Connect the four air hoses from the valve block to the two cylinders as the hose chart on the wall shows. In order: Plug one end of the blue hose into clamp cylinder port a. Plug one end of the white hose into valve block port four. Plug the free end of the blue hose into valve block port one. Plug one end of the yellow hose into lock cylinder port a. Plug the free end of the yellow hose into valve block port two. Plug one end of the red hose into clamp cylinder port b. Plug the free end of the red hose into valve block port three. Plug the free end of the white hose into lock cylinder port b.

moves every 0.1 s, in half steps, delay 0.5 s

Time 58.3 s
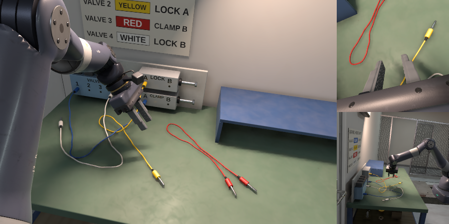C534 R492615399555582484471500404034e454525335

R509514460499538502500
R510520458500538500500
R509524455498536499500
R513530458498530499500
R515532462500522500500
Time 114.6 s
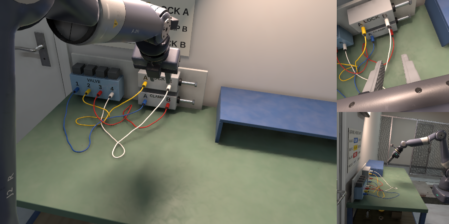C534 R501582410512582556598500479035e464503304

hold
hold
hold
hold
hold
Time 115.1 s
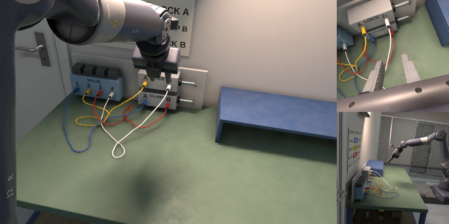C534 R501582410512582556598500479035e464503304

done
